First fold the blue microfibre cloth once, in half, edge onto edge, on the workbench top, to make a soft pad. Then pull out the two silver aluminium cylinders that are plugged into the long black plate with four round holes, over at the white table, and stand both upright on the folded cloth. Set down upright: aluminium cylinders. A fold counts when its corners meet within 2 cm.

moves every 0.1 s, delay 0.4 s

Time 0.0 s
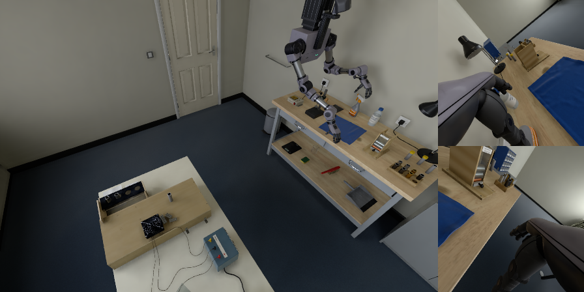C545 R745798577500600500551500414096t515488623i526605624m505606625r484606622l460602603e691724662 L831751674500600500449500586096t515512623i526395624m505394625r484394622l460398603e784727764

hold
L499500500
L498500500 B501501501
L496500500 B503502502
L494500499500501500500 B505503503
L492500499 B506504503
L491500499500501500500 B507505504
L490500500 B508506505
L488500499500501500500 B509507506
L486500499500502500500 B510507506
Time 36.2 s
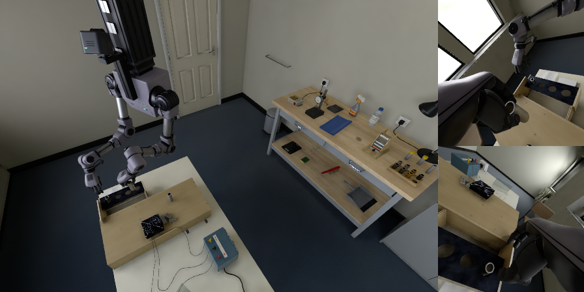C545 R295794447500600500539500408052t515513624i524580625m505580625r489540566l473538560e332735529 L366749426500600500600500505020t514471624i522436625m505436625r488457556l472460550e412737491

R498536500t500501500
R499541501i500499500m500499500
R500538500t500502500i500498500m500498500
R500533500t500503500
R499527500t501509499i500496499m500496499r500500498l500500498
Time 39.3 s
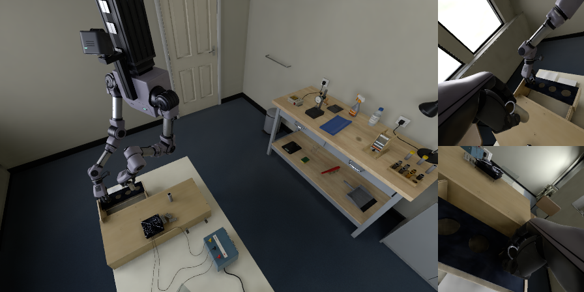C545 R294825447500600500539500408021t515530624i522565625m505565625r488541558l473538553e321730520 L366749426500600500600500505020t515471624i522436625m505436625r488457556l472460550e412737491

R501471504
R502466510r500501499l500501499
R503460515
R503455517
R503453516
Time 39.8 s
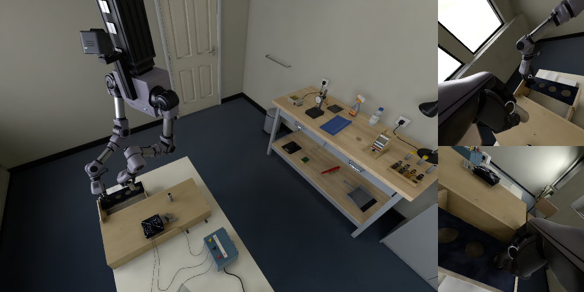C545 R294812448500600500539500408020t515530624i522565625m505565625r488542556l472539551e327734527 L366749426500600500600500505020t515471624i522436625m505436625r488457556l472460550e412737491

R502451515
R502451515
R502451515
R503450515
R503451514
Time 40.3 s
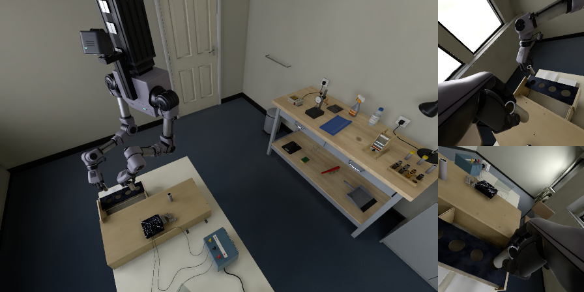C545 R296788456499600499539500408020t515530624i522565625m505565625r488543555l472540550e335737538 L366749426500600500600500505020t515471624i522436625m505436625r488457556l472460550e412737491

R503451514
R502451514
R502455513
R501466510
R501478506
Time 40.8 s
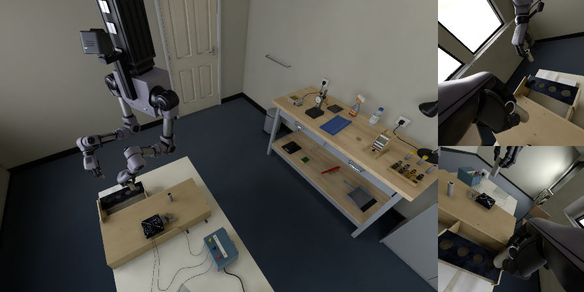C545 R297762464499600499539500408020t515530624i522565625m505565625r488543555l472540550e338737541 L366749426500600500600500505020t515471624i522436625m505436625r488457556l472460550e412737491

R501489502 Lt501480494
hold
hold
hold
hold
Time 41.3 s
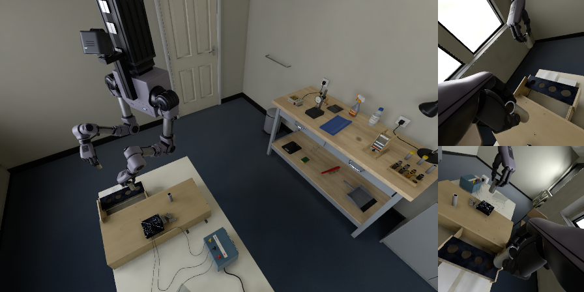C545 R298749468500600500539500408020t515530624i522565625m505565625r488543555l472540550e337737539 L366749426500600500600500505020t515471624i522436625m505436625r488457556l472460550e412737491

B498502501
B494505503
B489510506
B484514509
B480518512
B475521514
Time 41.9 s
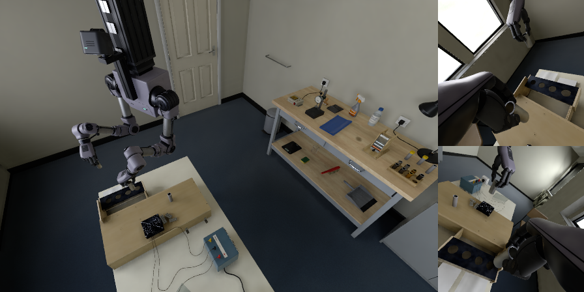C545 R299749468500600500540500408020t515530624i522565625m505565625r488543555l472540550e338737539 L367749426500600500600500506020t515471624i522436625m505436625r488457556l472460550e414737492

B471525516
B467528518
B464531520
B459535523
B457537525
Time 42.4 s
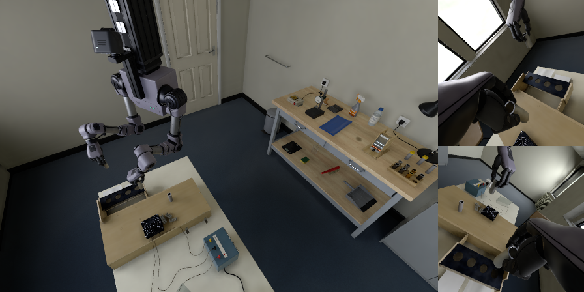C545 R314749469500600500543500410020t515530624i522565625m505565625r488543555l472540550e352737541 L384749429500600500600500509020t515471624i522436625m505436625r488457556l472460550e430737497

B454539526
B451542528
R501500501 B448544529
B446546530
B444547531
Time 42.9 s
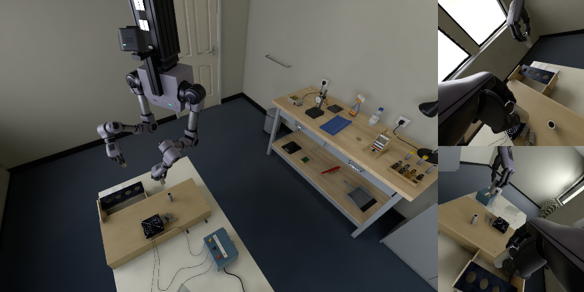C545 R349749472500600500551500414020t515530624i522565625m505565625r488543555l472540550e378737547 L422749439500600500598500518020t515471624i522436625m505436625r488457556l472460550e460737510

B444547532
B443548532
B441549533
B442549532
B442548532
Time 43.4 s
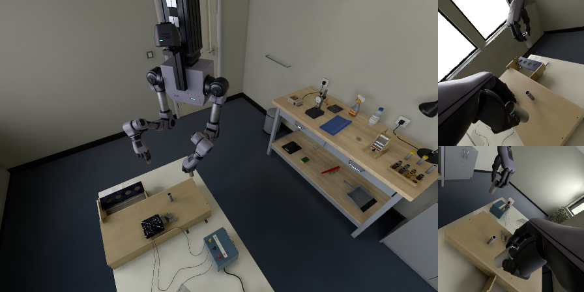C545 R388749480500600500559500420020t515530624i522565625m505565625r488543555l472540550e412737559 L464749454500600500596500528020t515471624i522436625m505436625r488457556l472460550e497737531

Lt503479493 B443548532
B443547532
B446546530
B447545530
B450543529
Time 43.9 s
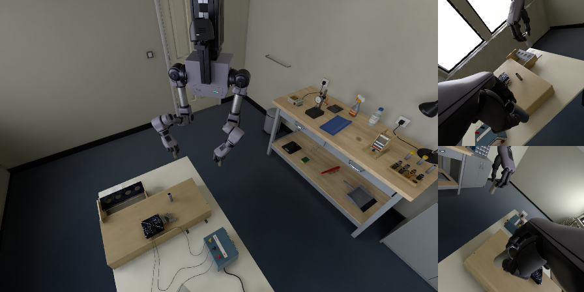C545 R432749494500600500569500427020t515530624i522565625m505565625r488543555l472540550e447737575 L510749477500600500592500539020t515471624i522436625m505436625r488457556l472460550e535737558

B452541527
B455538525
B458535523
B462532522
B465530520
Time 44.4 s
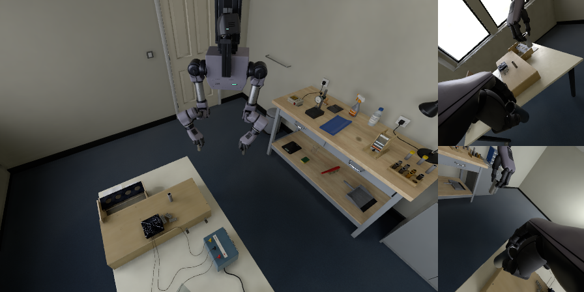C545 R474749513500600500577500436020t515530624i522565625m505565625r488543555l472540550e476737593 L554749506500600500587500550020t515471624i522436625m505436625r488457556l472460550e565737586

B469527518
B473524515
B477520513
B482516510
B487512508
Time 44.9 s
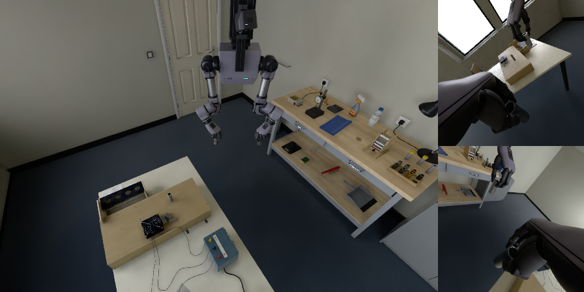C545 R500749528500600500582500442020t515530624i522565625m505565625r488543555l472540550e495737608 L580749528500600500582500557020t515471624i522436625m505436625r488457556l472460550e585737608

B491508505
hold
B498503501
Rt503518495 B499506503
B497512506
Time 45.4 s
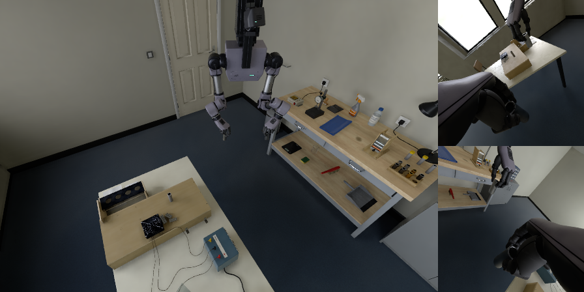C545 R511749535500600500584500445020t515530624i522565625m505565625r488543555l472540550e504737616 L591749538500600500580500559020t515471624i522436625m505436625r488457556l472460550e594737618

B495518508
B493524511
Lt501479493m500510496 B492530513
B490536516
B488540518
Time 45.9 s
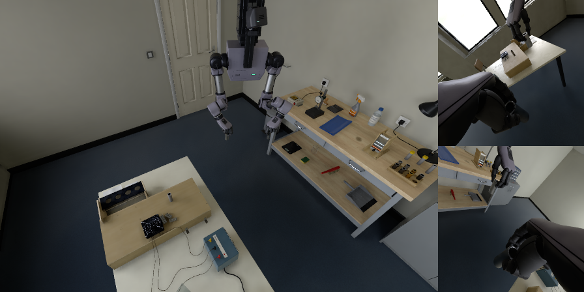C545 R516749536500600500584500446020t515530624i522565625m505565625r488543555l472540550e509737617 L596749540500600500580500561020t515471624i522436625m505436625r488457556l472460550e599737620

B487545521
B486549522
B484554524
B483557526
B482561528
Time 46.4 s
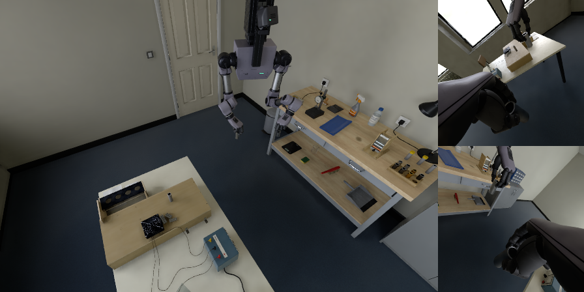C545 R542749541500600500588500452020t516530624i522565625m505565625r488543555l472540550e529737620 L622749550500600500576500565020t514471624i522436625m505436625r488457556l472460550e619737630

B481564530
B481566530
B480567531
B479571532
Rt501518494 B479571533
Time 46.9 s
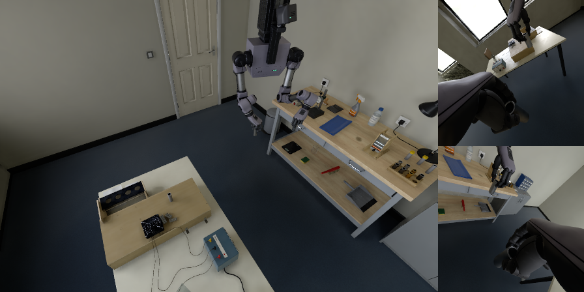C545 R583749552500600500592500460020t516530624i522565625m505565625r488543555l472540550e562737629 L661749568500600500569500573020t514471624i522436625m505436625r488457556l472460550e650737647

B479571533
B478574534
B478573533
B478572533
B478571532
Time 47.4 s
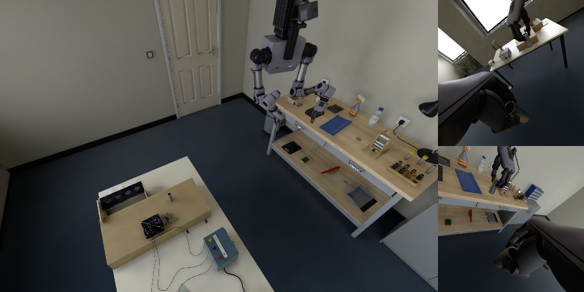C545 R629748569500600500596500472020t515530624i522565625m505565625r488543555l472540550e599737644 L705749594500600500560500580020t514471624i522436625m505436625r488457556l472460550e684737672

B480569531
B480568531
B481566530
Lt503480494m500511496 B481562529
B483559527
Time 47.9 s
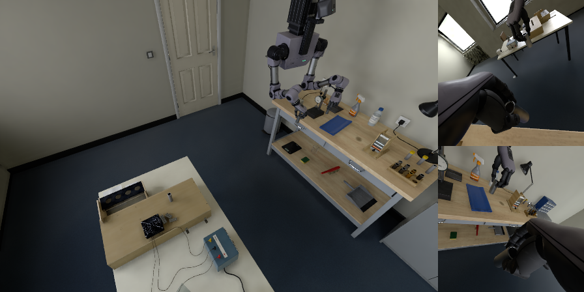C545 R674749593500600500599500483020t515530624i522565625m505565625r488543555l472540550e635737664 L746749627500600500550500587020t514471624i522436625m505436625r488457556l472460550e716737702

B484555525
B485551523
B486548522
B488543519
B490537517
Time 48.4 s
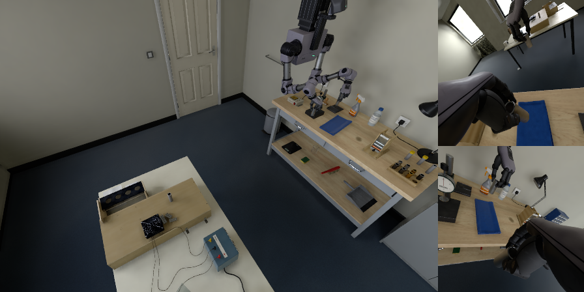C545 R710749618500600500600500494020t515530624i522565625m505565625r488543555l472540550e664737684 L779749659500600500541500591020t515471624i522436625m505436625r488457556l472460550e741737730

B491531515
B492527512
B494522510
B496516507
B498509504
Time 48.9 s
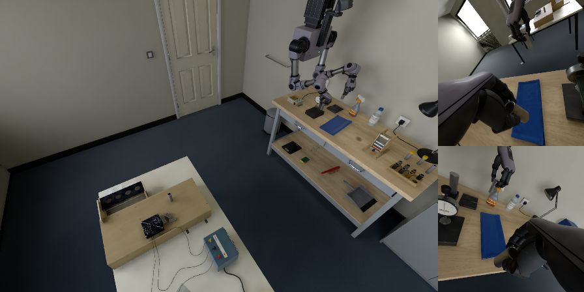C545 R731749635500600500600500500020t515530624i522565625m505565625r488543555l472540550e682737699 L797749680500600500535500594020t515471624i522436625m505436625r488457556l472460550e756737750

hold
hold
hold
R504506498500499500500 L501506496500502500500
R508515496500498500500 L501515491500504500500
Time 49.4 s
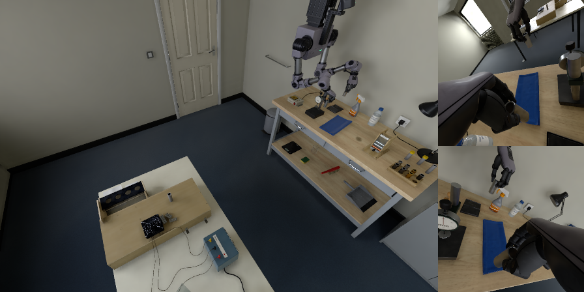C545 R740749643500600500600500503020t515530624i522565625m505565625r488543555l472540550e688737704 L804749690500600500532500595020t515471624i522436625m505436625r488457556l472460550e760737757

R514526493500497500500 L502526483500506500500
R519536490500496500500 L502536477500509500500
R523542488500495500500 L503542473500511500500
R523543487500494500500 L503543472499512500500
R524545487499494499500 L503545472499512500500
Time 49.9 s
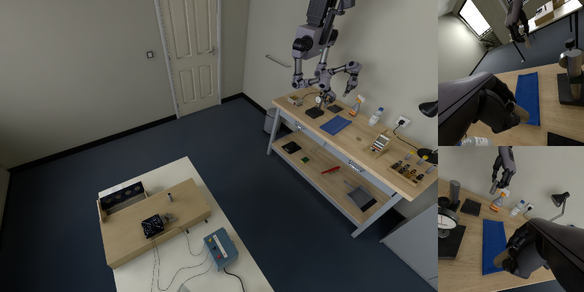C545 R743755641500600500600500505020t515530624i522565625m505565625r488543555l472540550e689737704 L804755686500600500537500593020t515471624i522436625m505436625r488457556l472460550e761737756

R524545488499494499500 L503545472499511499500
R522544490499495500500 L501544474500510499500
R520542493499496500500 L499542477500508499500
R517540499 L495540483499505499500
R513536504 L492536489499503500500
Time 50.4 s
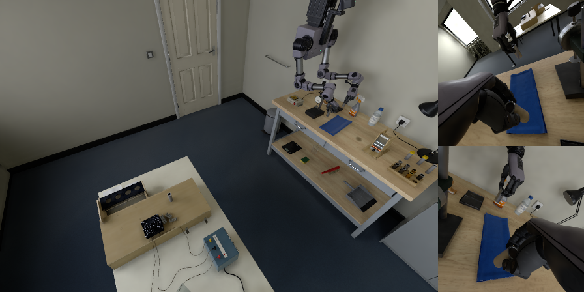C545 R754775635500600500599500515020t515530624i522565625m505565625r488543555l472540550e694735697 L806775673499600500554500584020t515471624i522436625m505436626r488457556l472460550e767734747

R509531505 L492531493
R507525504 L494525495
R504518502 L497518497
R501513502 L498513500
R500508500 L500508500
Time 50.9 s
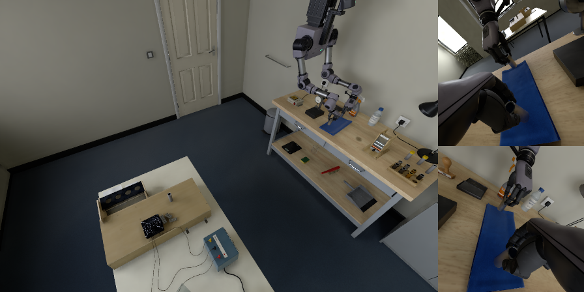C545 R762797634499600500598501519020t515530624i522565625m505565625r488543555l472540550e700733693 L803797664499600501563500578020t515471624i522436625m505436626r488457556l472460550e771730739

R500505500 L500506501
R499504501500499500500 L500506502
hold
hold
hold
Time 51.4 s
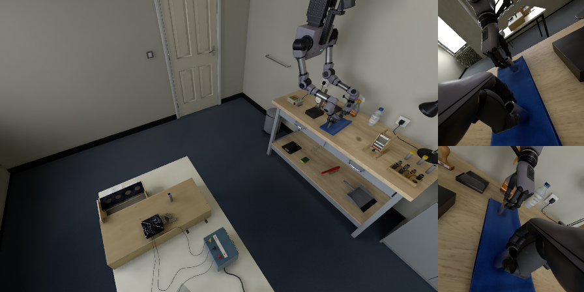C545 R764804634500600500598500519020t515530624i522565625m505565625r488543555l472540550e700732691 L803803662500600500563500578020t515471624i522436625m505437625r488457556l472460550e772730737

hold
hold
Lt501479493
hold
hold
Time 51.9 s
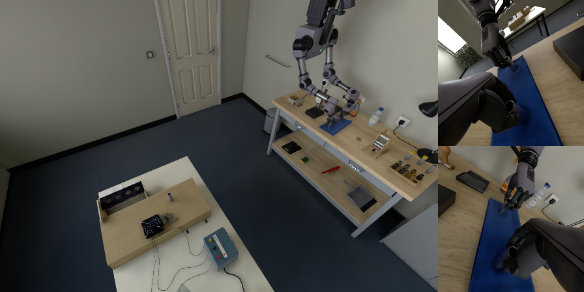C545 R764804634500600500598500520020t515530624i522565625m505565624r488543555l472540550e700732691 L803804662500600500563500578020t515471624i522436625m505437625r488457556l472460550e772730737

hold
hold
hold
hold
hold
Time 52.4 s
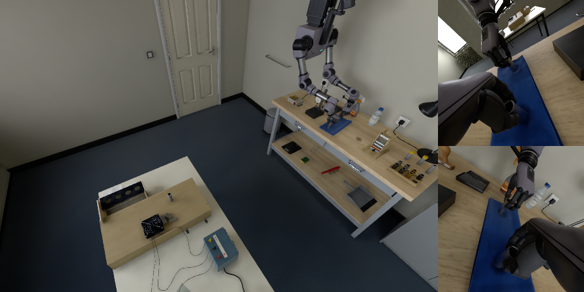C545 R764804634500600500598500520020t515530624i522565625m505565624r488543555l472540550e700732691 L803804662500600500563500578020t514471624i522437625m505436625r488457556l472460550e772730737

hold
hold
hold
hold
hold
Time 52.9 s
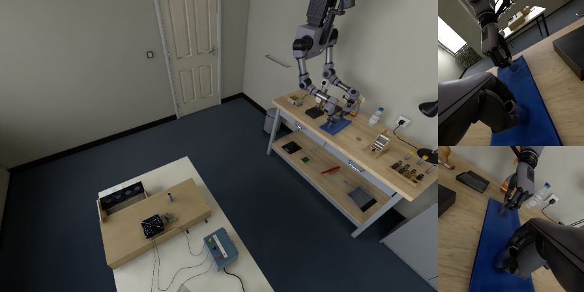C545 R764804634500600500598500520020t515530624i522565625m505565624r488543555l472540550e700732691 L803804662500600500563500578020t514471624i522437625m505436625r488457556l472460550e772730737

hold
hold
Lt504480494
hold
hold
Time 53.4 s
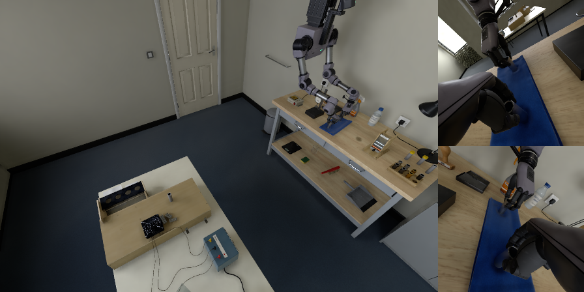C545 R764804634500600500598500520020t515530624i522565625m505565624r488543555l472540550e700732691 L803804662500600500563500578020t514471624i522437625m505436625r488457556l472460550e772730737

Rt501515495i500492498m500493498 Lt502482495i500508498m500509497
Rt500507498i500497499m500497499 Lt500492498i500503499m500504499
Rt501500500i500501500m500501500 Lt499500500i500499500m500499500
Rt501500500 Lt500501500
Rt500499500i500501500m500501500 Li500499500m500499500
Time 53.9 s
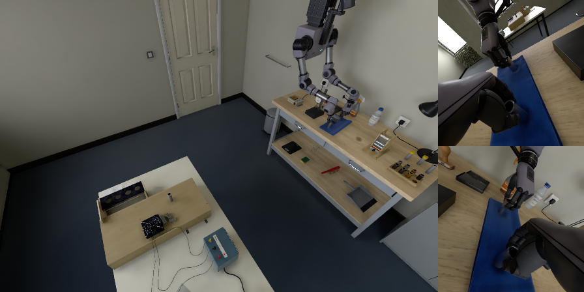C545 R764804634500600500598500520020t515530624i522565625m505565624r488543555l472540550e700732691 L803804662500600500563500578020t515472624i522436625m505437625r488457556l472460550e772730737

Ri500501500 Lt500501500m500499500
Rt500498500i500502500m500502500 L500500500t500502500i500498500m500498500
Rt500493500i501506500m500506500r500499502l500499502 Lt500506500i501494500m500493500r500501502l500501502
Rt500489500i501509500m500510500r500499505l500499504 Lt500508500i501491500m500491500r500501505l500501504
Rt500488500i501511500m500511500r500497506l501498505 Lt500510500i501489500m500489500r500501505l500501504
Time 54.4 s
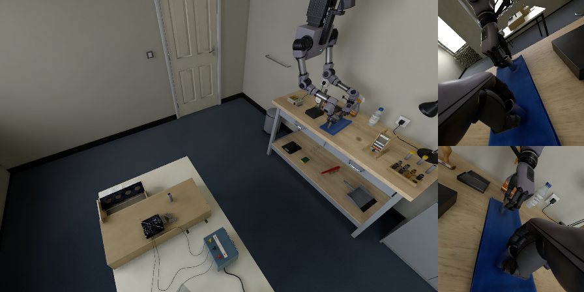C545 R764805635500600500598500520024t515528624i522567625m505567625r488543555l472540550e700732691 L802805662500600500563500578024t515474624i522435625m505435626r488457556l472460550e772730737

Rt500490500i501509500m500509500r500498506l500498505 Lt500510500i501489500m500490500r500501505l500501505
Rr500499505l500499505 Lt500506500r500501505l500501504
Rr500500504 Lr500501504l500501504
hold
hold
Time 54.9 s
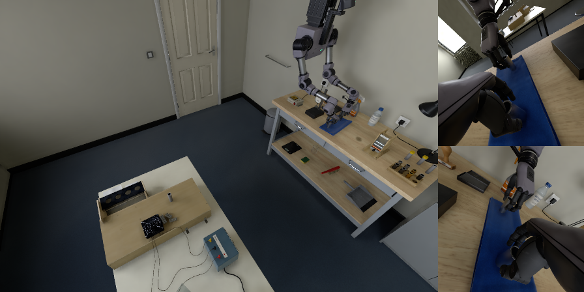C545 R764805635500600500598500520048t515516624i523578625m505578625r489540561l473538555e700732691 L802805663500600500563500578045t515484624i523423625m505423626r488458561l473461554e772730737

R500497500 L500497500
R500492500 L500492500
R499485500 L500485500
R498479499 L502478501
R495471496 L505471504
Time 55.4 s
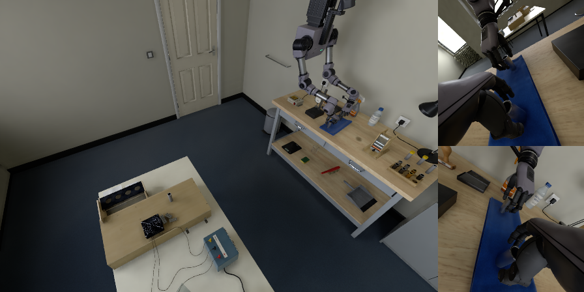C545 R764804634500600500598500520055t515512624i524581625m505582625r489540566l473538559e700732691 L802804663500600500563500578054t515488624i524418625m505418626r489459565l473462559e772730737

R491465493 L510466507
R486462490 L514462510
R484461488 L516461512
R486469490 L514469510
R491479493 L510479507
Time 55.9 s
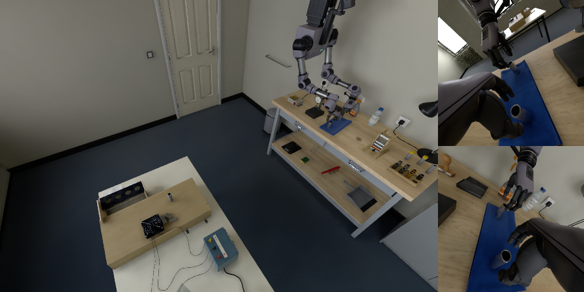C545 R761789632500600499598500520055t515512624i524581625m505582625r489540566l473538559e699733694 L805789665500600500563500578054t515488624i524418625m505418626r489459565l473462559e770731740

R495489496 L505488504
hold
hold
hold
hold
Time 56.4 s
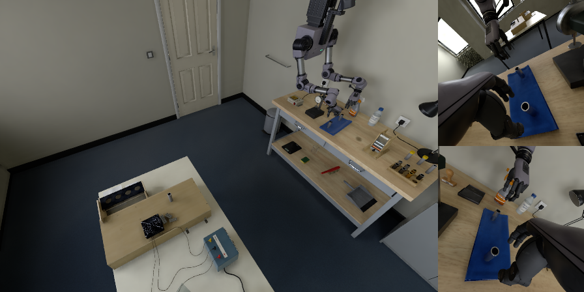C545 R756777629500600499598500520055t515512624i524581625m505582625r489540566l473538559e695734691 L810777668500600500563500578054t515488624i524418625m505418626r489459565l473462559e773732743

hold
hold
hold
hold
hold
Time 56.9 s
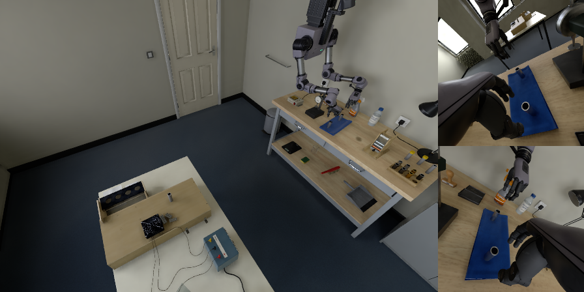C545 R756777628500600500598500520055t515512624i524581625m505582625r489540566l473538559e695734691 L810777668500600500563500578054t515488624i524418625m505418626r489459565l473462559e774732743

hold
hold
hold
hold
hold
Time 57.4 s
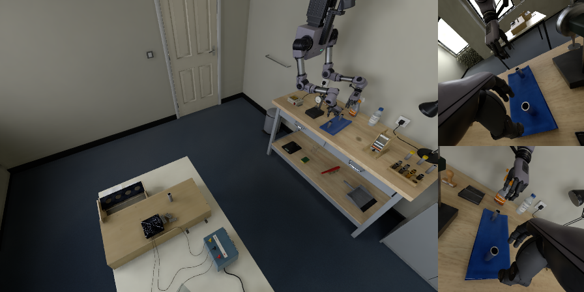C545 R756777628500600500598500520055t515512624i524581625m505582625r489540566l473538559e695734691 L810777668500600500563500578054t515488624i524418625m505418626r489459565l473462559e774732743

done
